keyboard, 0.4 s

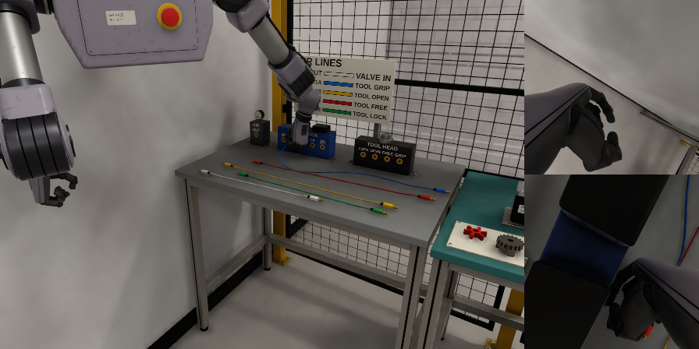R 96 512 1509, -63 58 51, 33 80 -51, 0, tips 11 40 108, 21 53 111, 5 45 63, -12 43 56, -28 40 51. L -510 439 931, 58 56 59, 59 -79 17, 5, tips 16 -32 108, 22 -61 109, 5 -44 74, -11 -40 66, -27 -37 60. Base. Camera 559, -1 39 92, 100 2 0

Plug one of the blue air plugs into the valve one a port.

R> a11 f7 s11 thumb 0 1 0 index 0 -2 -1
